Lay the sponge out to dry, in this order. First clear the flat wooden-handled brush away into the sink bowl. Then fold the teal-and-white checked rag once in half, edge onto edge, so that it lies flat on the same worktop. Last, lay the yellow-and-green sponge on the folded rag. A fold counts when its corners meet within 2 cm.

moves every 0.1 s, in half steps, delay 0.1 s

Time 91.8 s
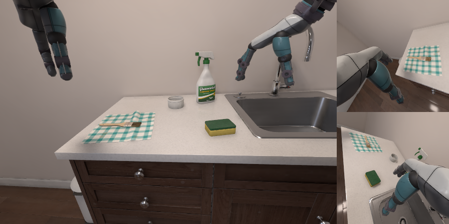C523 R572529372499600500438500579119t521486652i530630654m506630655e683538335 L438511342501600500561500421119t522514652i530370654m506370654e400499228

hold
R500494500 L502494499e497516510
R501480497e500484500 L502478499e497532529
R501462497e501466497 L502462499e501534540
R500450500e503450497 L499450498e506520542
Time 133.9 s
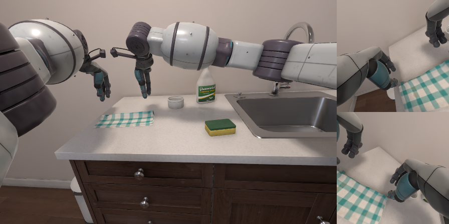C523 R471549428499600501496499600027t521534653i530581654m506581654e583519373 L423550426500600501503501400027t521466653i530418655m506419654e447509291

hold
R520504484t500498500i500502500m500502500 L496500495
R539504472t500495500i500505500m500506500 L493496492
R562504459t500492500i500509500m500509500 L487492488
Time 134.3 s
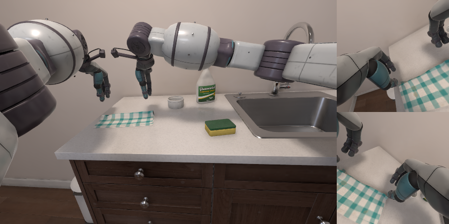C523 R476550424499600501496499600033t521531653i530585654m506585654e587520374 L422550425500600501503501400027t521466653i530418655m506419654e446509290

R574504446t500490500i500511500m500511500 L486490484
R584504439499498498500t500489500i500511500m500511500e592504497 L482488479
R586506436497498499500t500488500i500511500m500511500 L481488477
R588506435497498499500t500488500i500511500m500511500 L476488474
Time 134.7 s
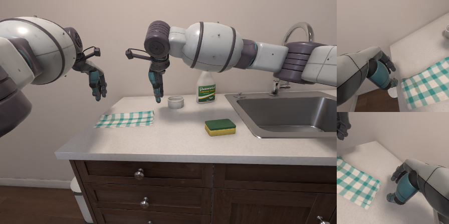C523 R491551413499600502495498600056t521520653i530597654m506597654e606521373 L418548422500600501503501400027t521466653i530418655m506419654e440509286

R588508435t500488500i500511500m500511500 L474488475
R588508437497498499500t500488500i500511500m500511500e587500482 L474486473
R586508438t500490500i500509500m500509500e590496479 L473484471
R588506435496498499500e589496475 L473484471
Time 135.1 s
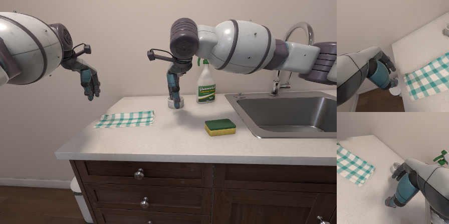C523 R510552400499600502494498600084t521506653i530610655m506610654e625522370 L413545416500600501503501400027t521466653i530418655m506419654e433508280

R588506435e586498472 L474488473
R588506437497498499500e586498468 L479488478
R586508438e585492464 L481490481
R584506439497498499500 L485492482
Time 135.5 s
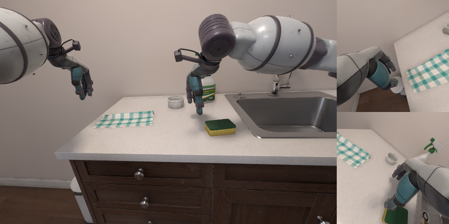C523 R530554385499600502492498600089t521503653i530612655m506613654e644522363 L408542411500600501503501400027t521466653i530418655m506419654e428508275

R578504443 L486492486
R562506453 L490496489
R544504468 L491496493
R523502486
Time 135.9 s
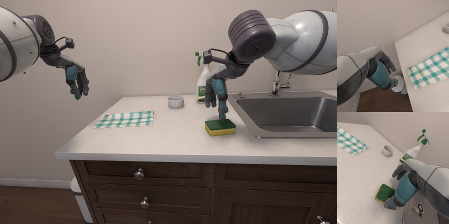C523 R542555376499600501492498600089t521503653i530612655m506613654e657521356 L406541408500600501503501400027t521466653i530418655m506419654e425508273

R507500495497500499500 L497500499
hold
R500500500
R500504500
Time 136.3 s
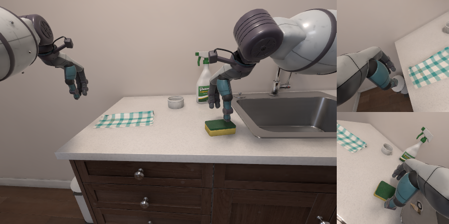C523 R542555376499600500492499600089t521503653i530612655m506613654e658521355 L406541408500600501503501400027t521466653i530418655m506419654e425508273

R501522502
R501542502
R503554501
R503558501t501501500i500498500m500498500
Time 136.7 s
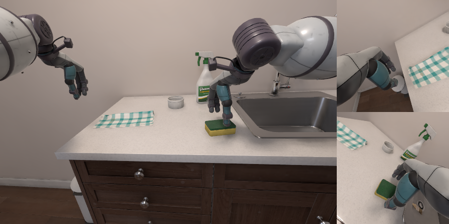C523 R542562376499600500492500600089t521503653i530612655m506613654e659523355 L406541408500600501503501400027t521466653i530418655m506419654e425508273

R502552499t501505500i500494500m500495500e502508495
R500542500t500508500i500491500m500491500e503504497
R500524500t500511500i500489500m500489500
Rt500511500i500489500m500489500
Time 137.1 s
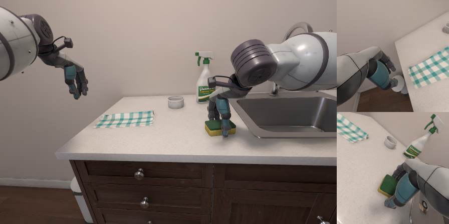C523 R542571376499600500492500600074t521510653i530604655m506604654e660524354 L406541408500600501503501400027t521466653i530418655m506419654e425508273

Rt500510500i500495500m500495500
Rt500508500i500495500m500495500
Rt500502500i500496500m500496500
Rt500503500
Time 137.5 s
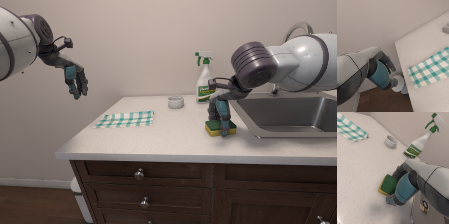C523 R542571376499600500492499600059t521517654i530596655m506597654e660524354 L406541408500600501503501400027t521466653i530418655m506419654e425508273

Rt500505500i500496500m500498500
Rt501521497i500487498m500494499
R498496501t502534493i499479496m500489498
R494480502t502530493m500488497
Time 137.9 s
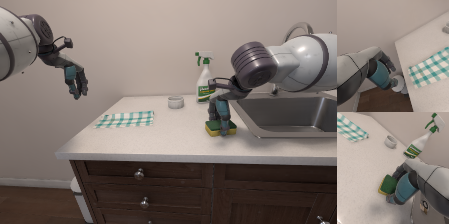C523 R542571376499600500492499600042t522528652i530589654m506593654e660524354 L406541408500600501503501400027t521466653i530418655m506419654e425508273

R489460504t501518496i500487498m500490498
R487452505t500506499i500493499m500493499
R487456505t500501500i500497500m500496500
R492476503t500500501i500498500
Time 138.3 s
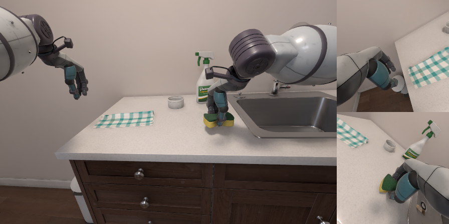C523 R540562377499600500492500600033t522533652i529584654m506588654e657523356 L406541408500600501503501400027t521466653i530418655m506419654e425508273

R496490501t500501500i500498500m500497500
Rt500502500i500498500m500497500
R500500500t500503500i500498500
Rt500503500i500498500m500498500
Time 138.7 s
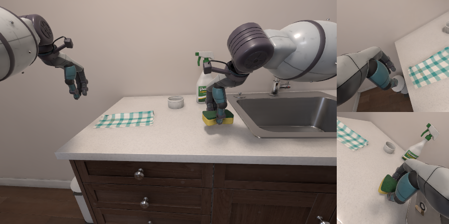C523 R539561377499600500492500600041t522526653i529587655m506588655e656523357 L406541408500600501503501400027t521466653i530418655m506419654e425508273

hold
Rt500504500i500498500
Rt500504499
R483496506
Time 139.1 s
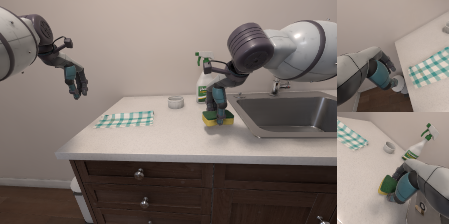C523 R539561377499600500492500600044t521523654i529588655m506589655e656523356 L406541408500600501503501400027t521466653i530418655m506419654e425508273

R460492514i500498499
R430490525500502500500e429502540
R409492532
R396494536
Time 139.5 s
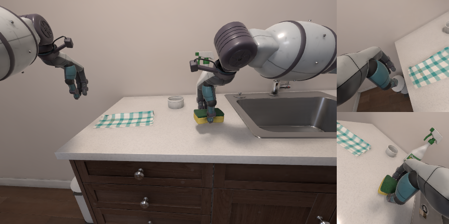C523 R524559382499600500492500600045t521523653i529589655m506589655e643524364 L406541408500600501503501400027t521466653i530418655m506419654e425508273

R391498538500502500500
R391500538e387506535
R391502538502502499500e387502529
R391502538e393500523
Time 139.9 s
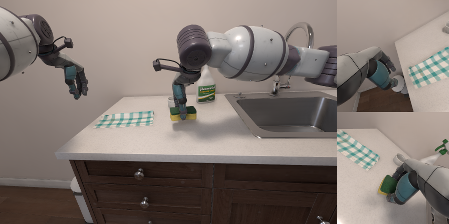C523 R501559391500600499494501600045t521523653i529589655m506589655e619525371 L406541408500600501503501400027t521466653i530418655m506419654e425508273

R391504538t500505500e393502516
R392504538503502501500e396502511
R392502538e398504506
R391502538e394500501
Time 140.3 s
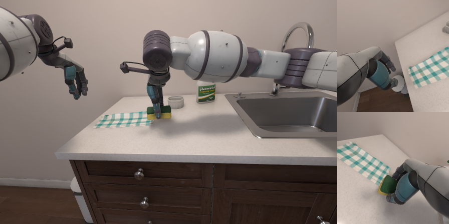C523 R481560397500600499495501600046t521522654i529589655m506589655e596525374 L406541408500600501503501400027t521466653i530418655m506419654e425508273

R391502538e395496497
R391504538503502503500e397496492
R392506538e394496487
R406518533e412502484
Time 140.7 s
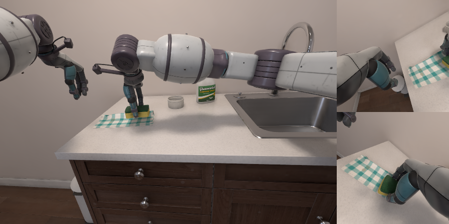C523 R455561406500600499496501600046t521522654i529589655m506589655e573524372 L406541408500600501503501400027t521466653i530418655m506419654e425508273

R426536526
R457544517
R482540509503502501500
R497526503
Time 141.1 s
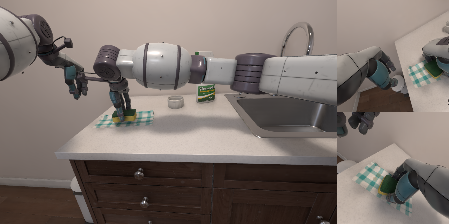C523 R447568409500600500496500600046t521522654i529589655m506589655e562527369 L406541408500600501503501400027t521466653i530418655m506419654e425508273

R500510500501500502500
R503500501
hold
hold
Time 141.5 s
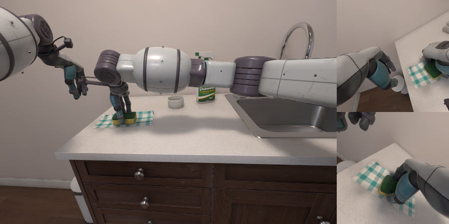C523 R447569409500600500496500600046t521522654i529589655m506589655e563528369 L406541408500600501503501400027t521466653i530418655m506419654e425508273

R500502500
hold
R500502500
hold
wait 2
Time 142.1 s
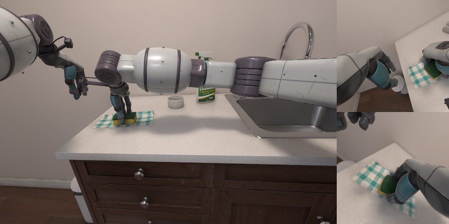C523 R447570409499600500496500600046t521522654i529589655m506589655e563528369 L406541408500600501503501400027t521466653i530418655m506419654e425508273

Rt500504499i501500500m500501499
Rt500497500i500508501m500508500
Rt500490499i500514500m500514499
Rt500490500i500514500m500513500
Rt501491499i500511499m500511499
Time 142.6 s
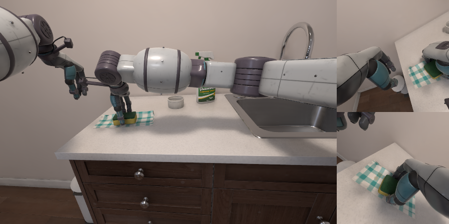C523 R447570409499600500496500600067t521514653i530601655m506602654e563528369 L406541408500600501503501400027t521466653i530418655m506419654e425508273

Rt500496500i500504500m500504500
hold
Ri500499500
Rt500501500m500499500
hold
R504486499
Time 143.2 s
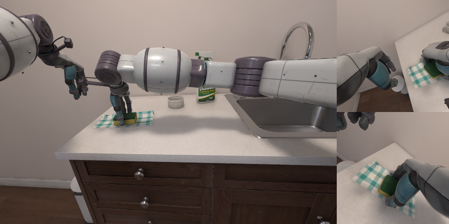C523 R447570409499600500496500600074t521510653i530605655m506606654e563528369 L406541408500600501503501400027t521466653i530418655m506419654e425508273

R508466499
R523450498e522472507
R539444495
R559444492
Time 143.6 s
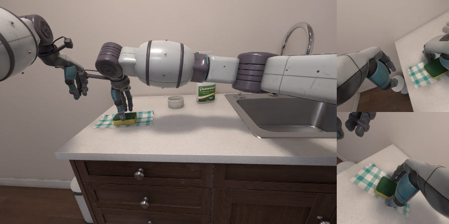C523 R453559409499600500496499600074t521511653i530605655m506605654e567524370 L406541408500600501503501400027t521466653i530418655m506419654e425508273

R577450490
R583454490
R583458488e574480510
R566466489
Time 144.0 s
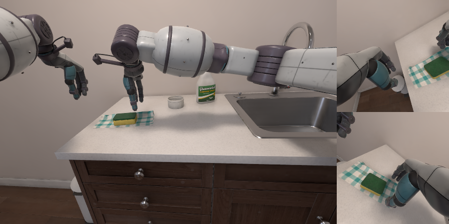C523 R470550406499600501496499600074t521511653i530605655m506605654e582521373 L406541408500600501503501400027t521466653i530418655m506419654e425508273

R550476493
R528486496 L498500501
hold
hold
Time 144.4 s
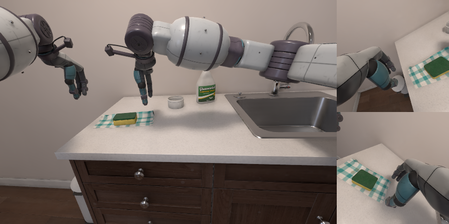C523 R475547405499600500496500600074t521511653i530605655m506605654e589520374 L406541408500600501503501400027t521466653i530418655m506419654e425508273

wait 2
L500500500
L500500500
R500498500
R500498500
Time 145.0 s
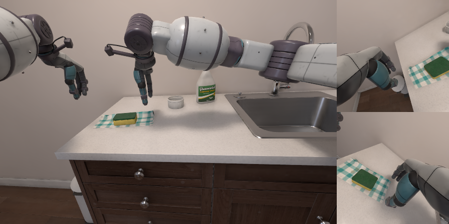C523 R475547405499600500496500600074t521511653i530605655m506605654e588519374 L406541408500600501503501400027t521466653i530418655m506419654e425508273

hold
hold
hold
hold
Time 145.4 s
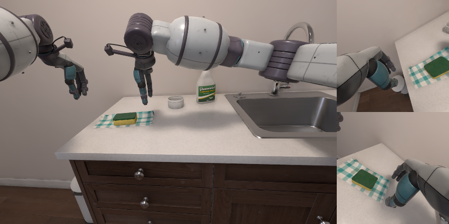C523 R475547405499600500496500600074t521511653i530605655m506605654e588519374 L406541408500600501503501400027t521466653i530418655m506419654e425508273

hold
hold
hold
hold
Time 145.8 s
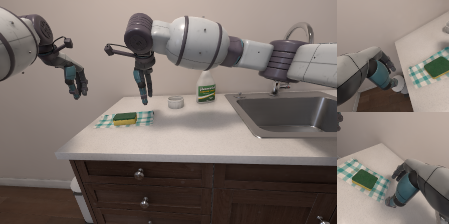C523 R475547405499600500496500600074t521511653i530605655m506605654e588519374 L406541408500600501503501400027t521466653i530418655m506419654e425508273

hold
hold
hold
hold
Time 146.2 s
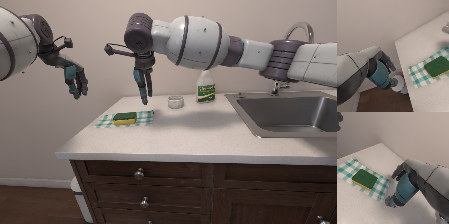C523 R475547405499600500496500600074t521511653i530605655m506605654e588519374 L406541408500600501503501400027t521466653i530418655m506419654e425508273

done
